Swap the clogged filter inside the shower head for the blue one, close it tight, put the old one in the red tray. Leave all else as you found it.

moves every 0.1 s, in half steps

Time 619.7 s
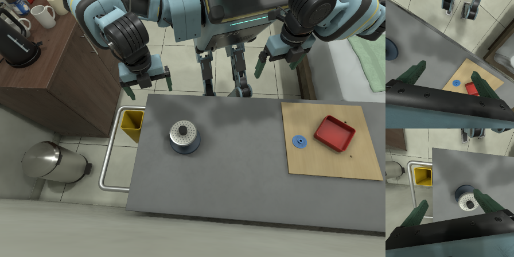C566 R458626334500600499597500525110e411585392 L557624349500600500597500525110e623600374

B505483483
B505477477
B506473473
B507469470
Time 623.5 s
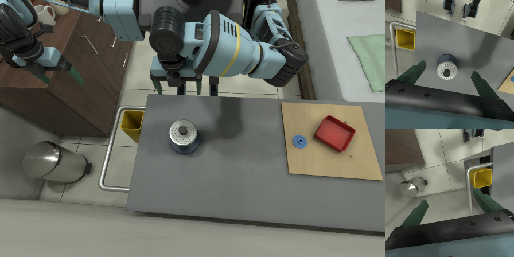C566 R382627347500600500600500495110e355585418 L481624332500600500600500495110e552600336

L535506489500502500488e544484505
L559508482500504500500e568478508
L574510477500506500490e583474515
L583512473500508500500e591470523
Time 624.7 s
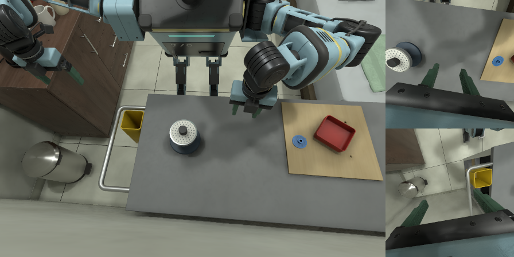C566 R382627347500600500600500495110e355585418 L534634315499600500598501479048e600598351

L583512473500506500494e547510530
L570510476500506498500
L557510483500506498497
L543510489
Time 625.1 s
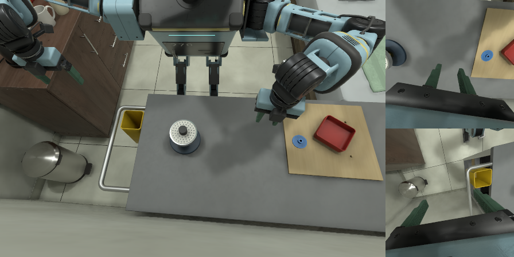C566 R382627347500600500600500495110e355584418 L550637311500600500597500475039e609601356

L530506492498502500500
L515502495
L504500499500500500500
hold
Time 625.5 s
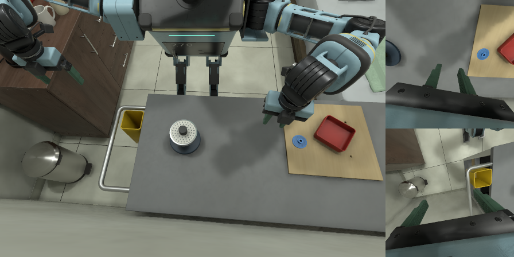C566 R382627347500600500600500495110e355584418 L554637309500600500597500474039e611602358

hold
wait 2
R496502501498502500500
R492506500497506497500
R489508502497508497500
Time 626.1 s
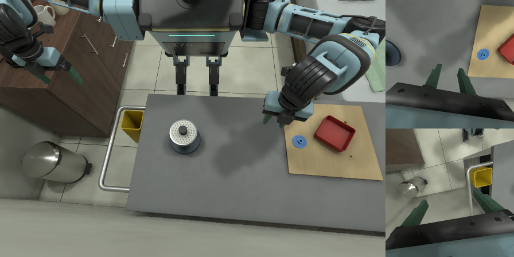C566 R382627347501600498600499493110e354586419 L554637309500600500597500474039e611602358

R487510501495512497500
R488514499493514494500
R486518499493514492500
R484522499491516492500e486540516
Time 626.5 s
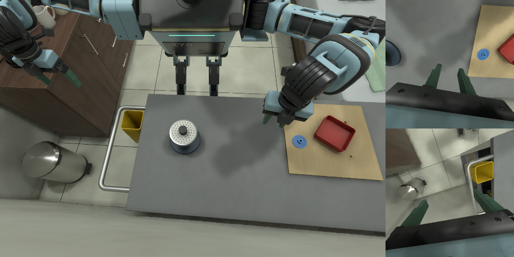C566 R379630347504600493598495483110e351593421 L554637309500600500597500474039e611602358

R487526495492518490500
R491528492490520488500
R496530489490520488500
R504534482491520486500e485564501
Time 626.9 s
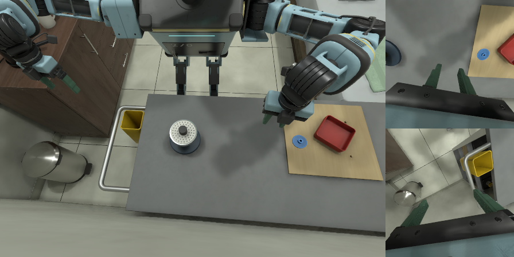C566 R377636346511598485594485470110e347606423 L554637309500600500597500474039e611603358

R513534476489518483500e491562494
R523534470490516481500
R532532464490514478500e497576477 Le500506500
R544526456490510471500 Le500492502
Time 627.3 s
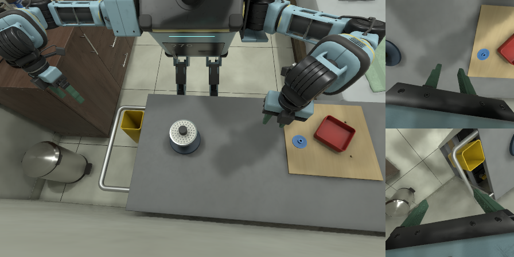C566 R381644340523594476586469460110e346620421 L554637309500600500597500474039e611603357

R556522448490504469500e505570456
R563518446494500468500e508554453
R574510442493498466500e514548446
R584504442494496468500e517546438
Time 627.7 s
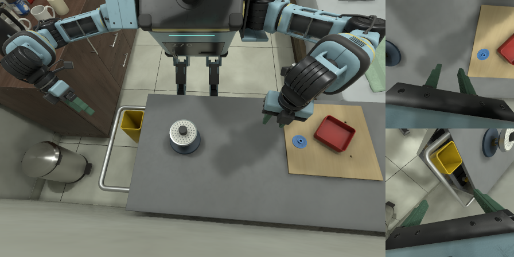C566 R395647328545584471575446461110e348634410 L554637310500600500597500474039e611602358

R589500445498494471500e520534433
R597498449503492474500e526528424
R601496456508490479500e534520415
R604496465514490484500e539510412
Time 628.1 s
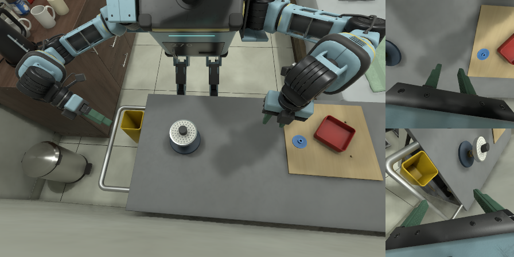C566 R416647316562575476566434464110e354640393 L554637309500600500597500474039e611602358

R606494471518488492500e546500409
R607492480518486500500e552488407
R605490485517486506500e555476412
R602490491516486510500e559466416
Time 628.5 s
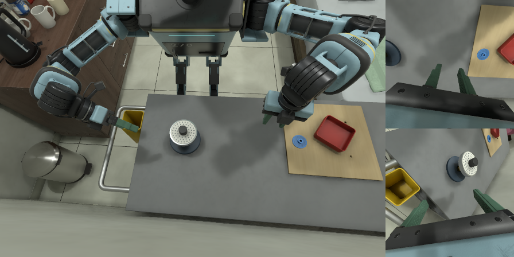C566 R439646311565576493569438461110e365638372 L554637309500600500597500474039e611602358

R597486496515488515500e561456423
R592488501512490519500e564448430
R585488504510492522500e566442438
R574488506507494526500e566438449
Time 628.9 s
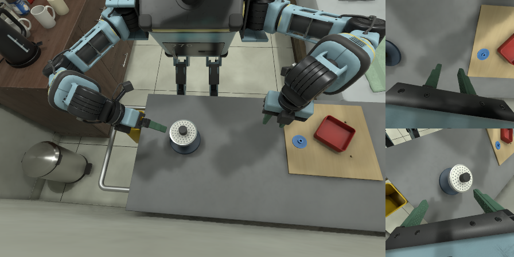C566 R460643311553584506579453462110e379627357 L554637309500600500597500474039e611602358

R564488505504494528500e564436458
R556492506502496529500e562436466
R550492506500500529500e561438472
R540492504498502528500e557440479 Le500504500
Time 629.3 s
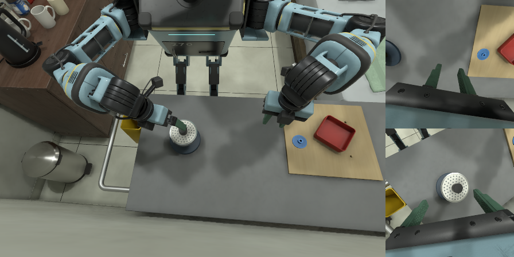C566 R473641312533594509589472463110e393613349 L554637309500600500597500474039e611601358

R532492503496502528500e554442487
R526490501495504525500e551444492
R520492502493504523500
R516492501493504521500e539458500
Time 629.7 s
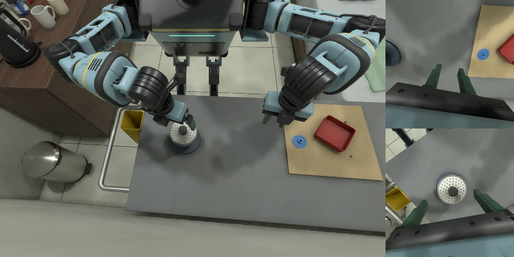C566 R479639313514599505591489461110e405602346 L554637310500600500597500474039e611602358

R513492499494504517500
R509494498495504515500e530468502
R504494499495504513500
R504494499496504509500
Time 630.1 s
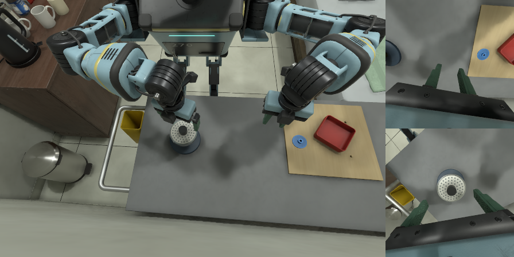C566 R481638313502600501591499459110e412594347 L554637309500600500597500474039e611602358

R504498499497502505500
Re505490503
hold
hold
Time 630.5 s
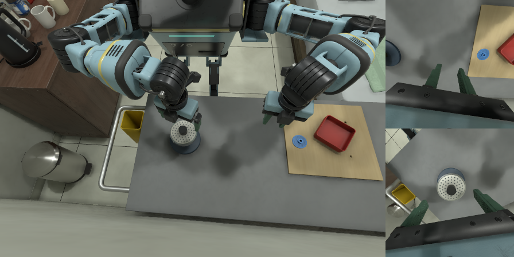C566 R481638313500600500591500458110e413593347 L554637309500600500597500474039e611602358

hold
hold
R500502500500506500496
R500506500500514500489
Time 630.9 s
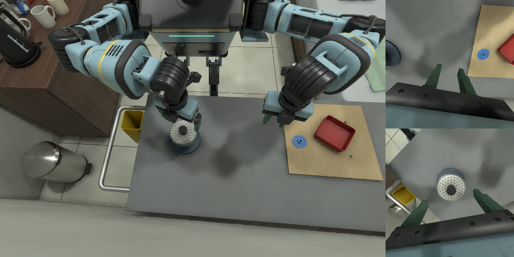C566 R482638313500600500589500455102e413592347 L554637309500600500597500474039e611602358

R500510500500522500500
R500512500500528500490
R500514498500534500500
R500516498500536500491
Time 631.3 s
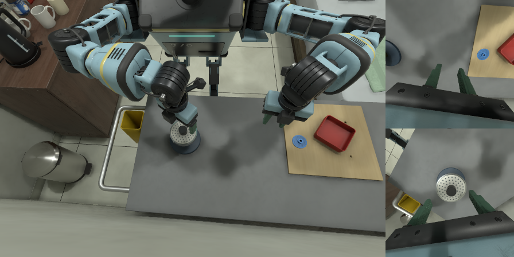C566 R482641312500600500577500436082e413593347 L554637309500600500597500474039e611602358

R500516500500536500500
R500514500500538500490
R500514500500538500500e500494502
R502516500500536500491
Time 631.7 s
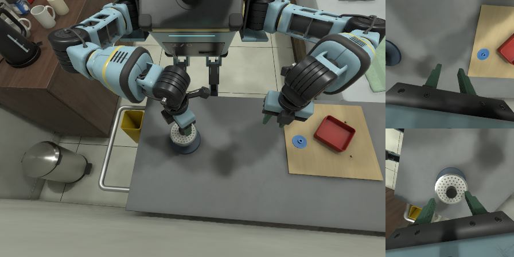C566 R482644312499600500556500417063e413593347 L554637309500600500597500474039e611602358

R500514500500536500500
R500516500500538500490
R500516500500538500500
R500516500500536500500 L500500500
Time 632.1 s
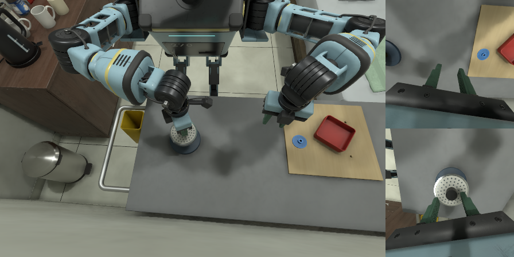C566 R482647312499600500530501405051e413593347 L554637309500600500597500474039e611602358

R500514500500534500500
R500514498500532500500
R500512498500528500500e500494502
R500510500500522500500
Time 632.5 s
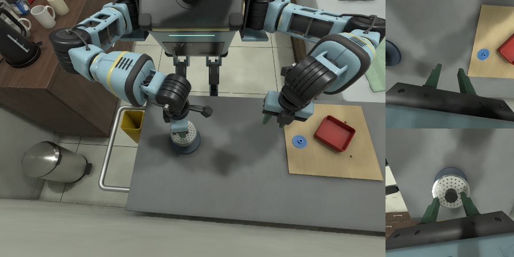C566 R482650312499600500507501400051e413593347 L554637309500600500597500474039e611602358

R500506500498516500500
R500506500500512500500
R498502500
hold
hold
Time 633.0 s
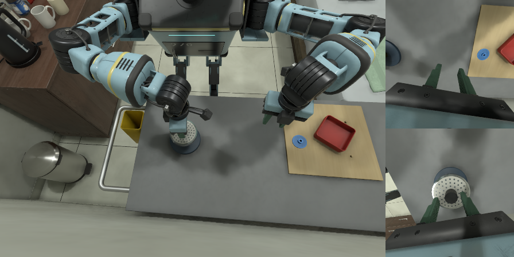C566 R482651312500600500500500400051e413593347 L554637309500600500597500474039e611602358

hold
R500504498500500500496
R501508496500500500491
R501512496
R501512496
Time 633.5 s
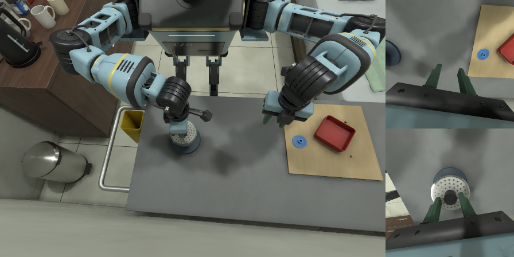C566 R482653311499600500500500400042e413594346 L554637309500600500597500474039e611602358

R500510498
R500508500
R500504500
R500500500500500500503
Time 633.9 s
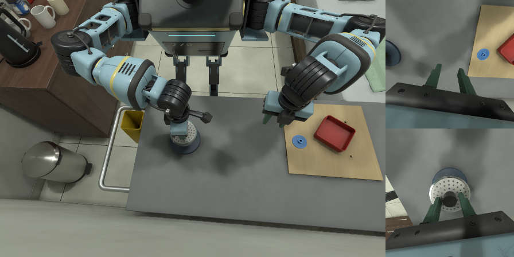C566 R482654311499600501500501400042e413595346 L554637309500600500597500474039e611602358

R500500500500500500460
R500500500500500500460
R500500500500500500463
hold
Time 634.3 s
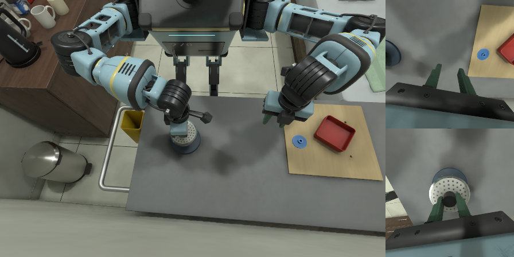C566 R482654311499600500500500400029e413595346 L554637309500600500597500474039e611602358

hold
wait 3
R500500500500486500500
R500500500500472500500
R502500500500466500500
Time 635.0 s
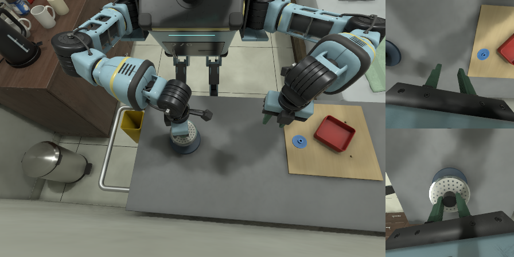C566 R482654311499600500513500401029e413596346 L554637309500600500597500474039e611602358

R502500500500464500500
R502500500500464500500
R502500502500468500500
R502500502500480500500
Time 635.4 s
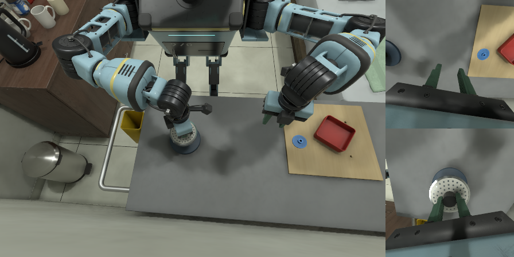C566 R482654311499600500536500407029e413597345 L554637309500600500597500474039e611602358

hold
hold
R502500502500466500500e502498500
R502500500500430500500
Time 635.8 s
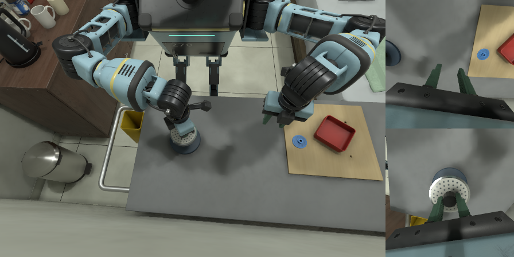C566 R482654311499600500553500415029e413597345 L554637309500600500597500474039e611602358

R502500500500418500500
R500500502500418500500
R500500502500420500500e496508499
R500500502500420500500
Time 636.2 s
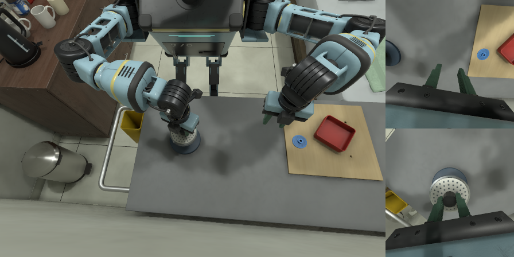C566 R482654311499600500592500461029e412600345 L555637309500600500597500474039e611602358

R500500502500418500500
R500500502500418500500e498508498
R499500504500420500500
R499500504500424500500
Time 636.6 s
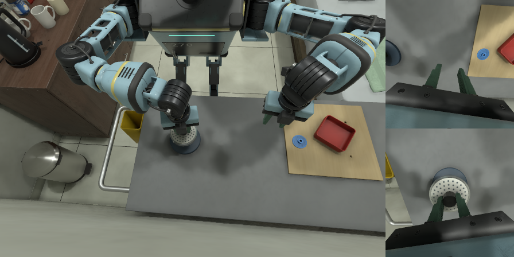C566 R482654311500600499598500521029e412602344 L554637309500600500597500474039e611602358

R497500503500452500500
hold
R497500503502498500500
hold
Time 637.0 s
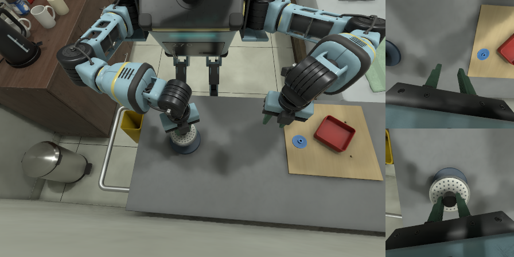C566 R482654311500600499594500534029e412603344 L555637309500600500597500474039e611602358

hold
R497500503500460500500
R497500503500420500500e498504500
R498500502502404500500
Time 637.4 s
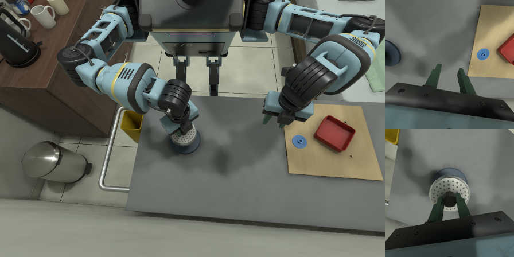C566 R482654311500600499574500567029e412604344 L555637309500600500597500474039e611602358

R498500502500404500500
R496498501500404500500e496508499
R496498501500404500500
R496498501500404502500
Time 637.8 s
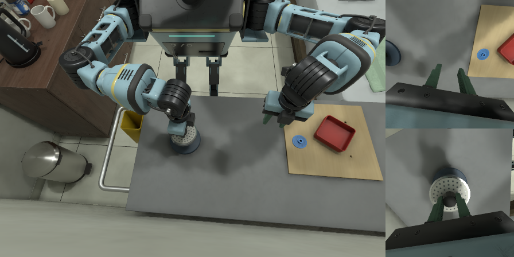C566 R482654311501600499510500599029e412606343 L555637309500600500597500474039e611602358

R496498499500404502500e500508498
R496498499500402502500
R494498499500404500500e500502500
R494498499500404502500
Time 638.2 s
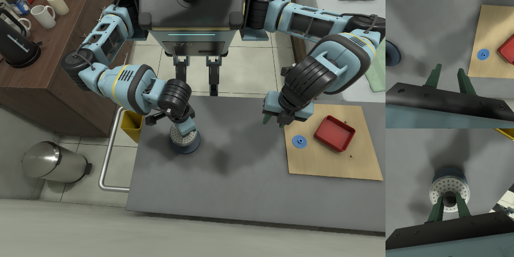C566 R482654311501600500441500580029e412608343 L555637310500600500597500474039e611601358

R496498499500404502500
R497496497500404500500
R497496497500404500500e498502500
R496496497498404502500
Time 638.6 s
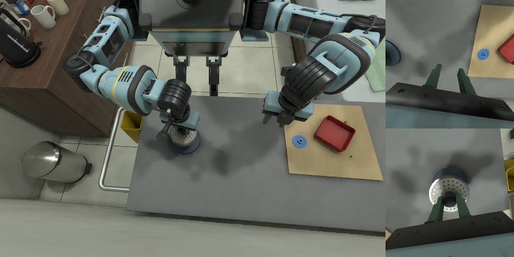C566 R482654311501600501402500520029e412610343 L554637310500600500597500474039e611602358

R496496497498404500500
R496496497500404500500e500500500
R498496498500404500500
R498496498500404500500
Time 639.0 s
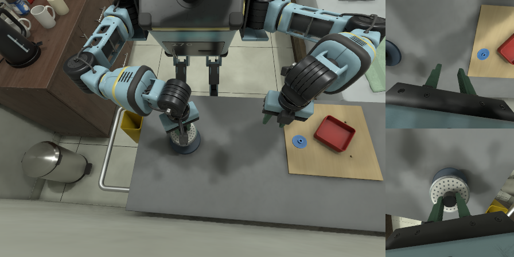C566 R482654311500600501414500449029e412611342 L554637309500600500597500474039e611601358

R498496498500410500500
R498496498500444500500
hold
hold
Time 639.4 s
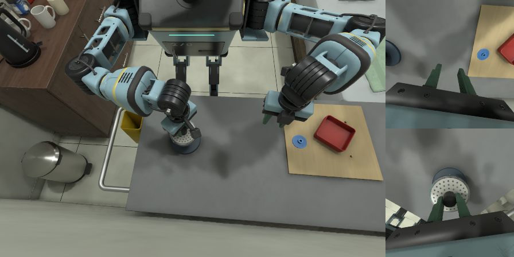C566 R482654311500600501436500423029e412613342 L554637309500600500597500474039e611601358

R500496498
R500496498500500500515
R500498498500500500513
R498500498500508500500
R500502500500546500500e498492502
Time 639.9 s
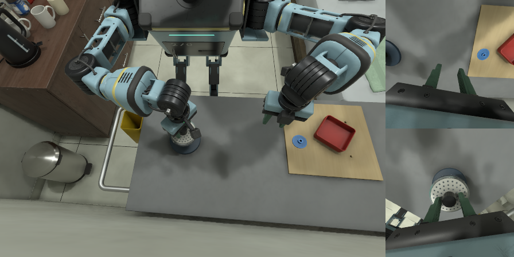C566 R482654311500600501434500425042e412613342 L554637309500600500597500474039e611601358

R500502502500586500500
R500500500500602500500
R500502500500604500500e500492500
R500500500500606500500
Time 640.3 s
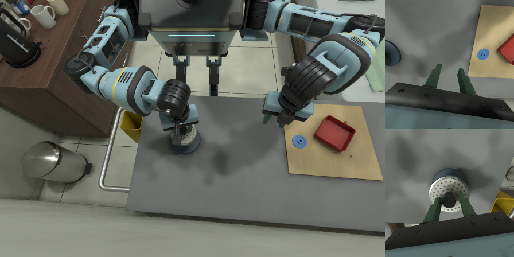C566 R482654311500600500401500486042e412611342 L554637309500600500597500474039e611602358

R500498500500606500500
R500498500500606500500e502488500
R500500500500606500500
R500500500500606500500
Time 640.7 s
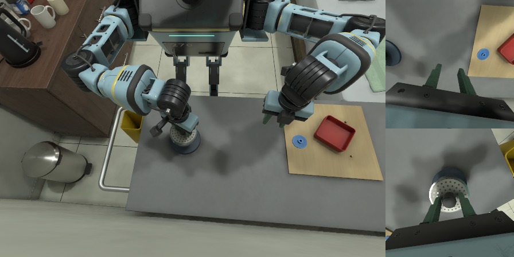C566 R481654311501600500421500561042e412609343 L554637309500600500597500474039e611602358

R500502500500606500500e500492502
R500500500500606500500
R500498500500604500500e502486502
R500500500500606500500
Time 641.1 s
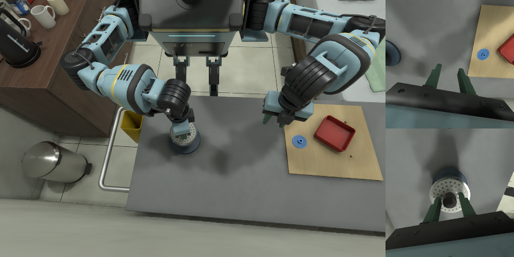C566 R481654311500600500489500599042e412607343 L554637309500600500597500474039e611602358

R500500500500606500500
R500500500500606500500e500490502
R500500500500606500500
R502498500500606498500e502484502
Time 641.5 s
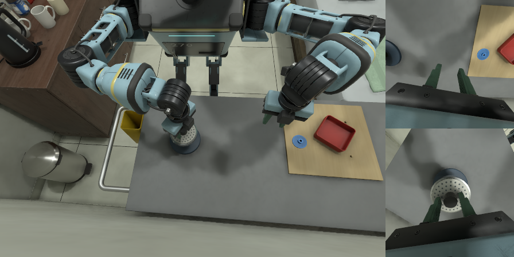C566 R481654311500600499564501577042e412605344 L554637309500600500597500474039e611602358

R500502500500604498500
R500498498500606500500
R500500500502606500500e503486503
R500500500500606500500
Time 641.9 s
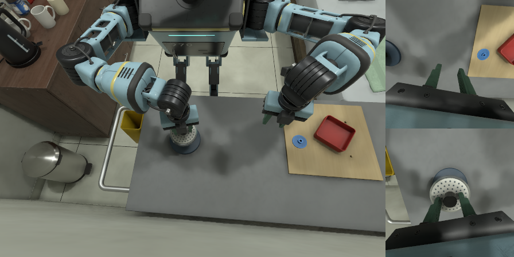C566 R482654311500600500600500508042e412602344 L554637309500600500597500474039e611602358

R500500500500606500500
R500502502500606500500e501486504
R500502500500604500500
R500500500500604500500e501482504
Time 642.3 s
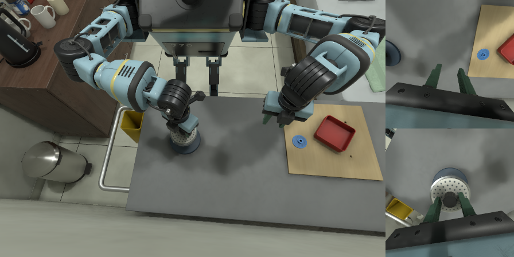C566 R482654311499600500575501433042e412599345 L554637309500600500597500474039e611602358

R500498500500606500494
R500500500500606500500
R500502500500600500500e503484507
R500500500500560500504
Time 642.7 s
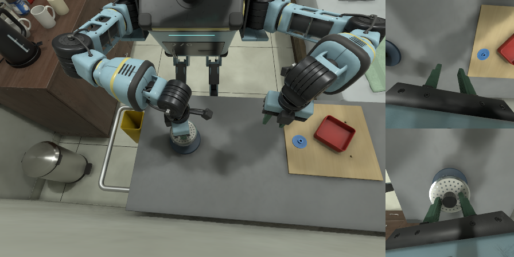C566 R482655311500600501505501400042e413596346 L554637309500600500597500474039e611602358

R500498500500520500500
hold
R498500500500500500464
hold
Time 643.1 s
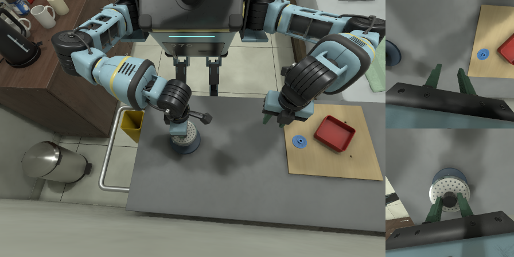C566 R482654311500600501496501400032e413595346 L554637309500600500597500474039e611602358

hold
hold
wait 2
R500500500498458500500
R500500500498416500500
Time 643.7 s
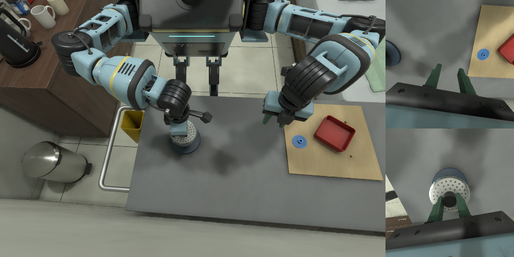C566 R482654311500600500509500400029e413596346 L554637309500600500597500474039e611602358

R500500500500404500500e497514495
R500500500500402500500
R500500500500402500500
R500500502500402500500e498512498
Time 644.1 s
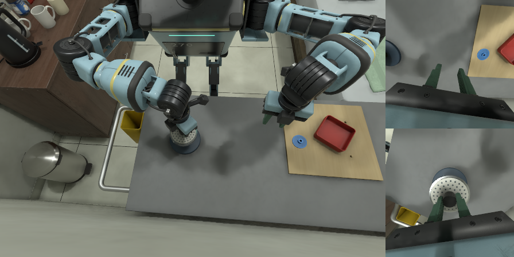C566 R482654311499600500574500432029e412600345 L554637309500600500597500474039e611602358

R500498502500400500500
R500498502500400500500
R500498502500402500500e498510498
R500498502500404500500
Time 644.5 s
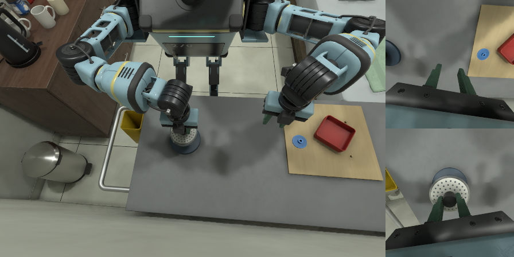C566 R482654311500600499600500501029e412602344 L554637309500600500597500474039e611602358

R498498502500400500500
R498498502500402500500e498508498
R498498502500402500500
R498496502500402500500
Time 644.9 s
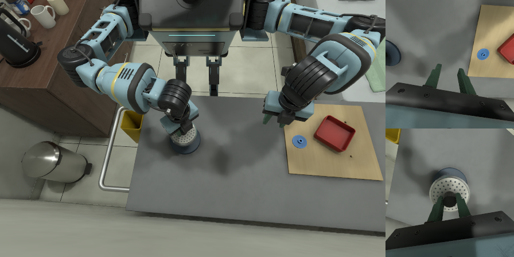C566 R482654311500600499572500569029e412605344 L554637309500600500597500474039e611601358

R498496502500402500500e500508498
R498496502500402500500
R498496502500402502500
R498496502500402502500e500504500
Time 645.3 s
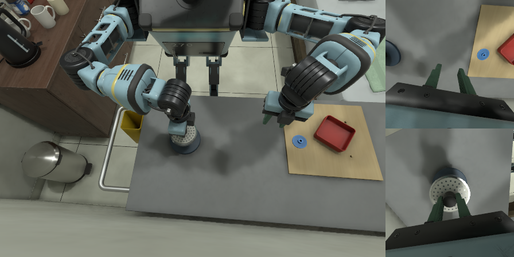C566 R482654311501600500506500600029e412607343 L555637309500600500597500474039e611602358

R496496501500400500500
R496496501500400500500e498504500
R496496499500402500500
R496496499500402502500
